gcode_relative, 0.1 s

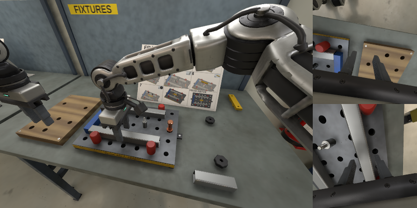R 407 80 66, 0 0 -100, -95 30 0, 46. L 424 320 130, 0 -1 -100, 35 94 -1, 40. Base. Head -6 37. Camera 126 -8 393, 79 -8 -61, -10 -100 0

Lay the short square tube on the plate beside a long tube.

T1 G91 G1 X0.0 Y-17.1 Z9.3
T2 G91 G1 X-7.4 Y-22.1 Z-1.4 A-0.2 B0.0 C-4.1 S42.8
